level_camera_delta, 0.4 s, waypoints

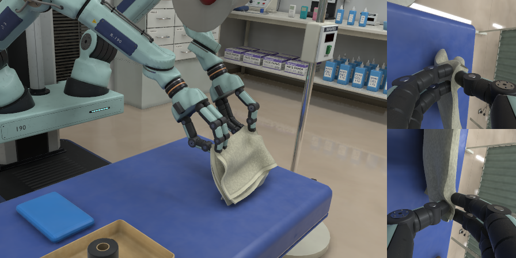R 91 422 979, 62 68 -41, 56 -74 -38, 0, tips 0 -14 175, 15 8 176, -15 9 178. L 189 422 1128, 51 79 -34, 65 -61 -44, 2, tips 0 17 175, 15 -7 176, -15 -8 176. Camera 569, 2 36 93, 100 -7 0

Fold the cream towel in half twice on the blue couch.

R468509516502500503500t500523488i500484492m500478489 L468509516503500504498t500477489i500517492m500515493
